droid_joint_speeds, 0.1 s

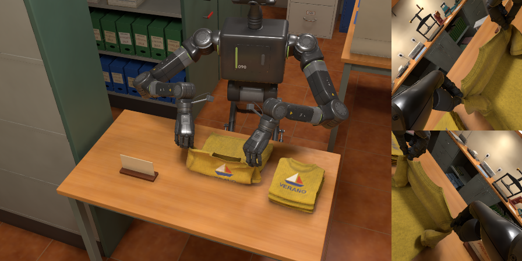R joints 55 48 -47 118 46 -83 38, 494 -198 131, 4 -4 -100, 97 25 3, 0, tips 13 47 121, 22 50 125, 3 46 124, -13 46 122, -28 49 109. L joints 62 26 -51 100 46 -80 21, 542 59 131, 5 2 -100, -83 56 -3, 0, tips 11 -40 124, 22 -50 125, 3 -53 128, -13 -47 122, -28 -49 110. Torso joints 272. Base. Camera 1717 157 1260, -75 -20 -64, -22 98 -5

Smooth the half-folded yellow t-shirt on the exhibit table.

[0.01, -0.02, -0.01, -0.06, -0.01, 0.03, -0.03, 1.00, 0.000, 0.000, 0.000, 0.000, 0.000, 0.000, 0.000, 0.000, 0.000, 0.000, 0.000, 0.000, 0.000, 0.000, 0.000, 0.00, -0.03, -0.01, -0.08, -0.01, 0.04, -0.03, 1.00, 0.000, 0.000, 0.000, 0.000, 0.000, 0.000, 0.000, 0.000, 0.000, 0.000, 0.000, 0.000, 0.000, 0.000, 0.000, 0.000, 0.000, 0.000, 0.00]
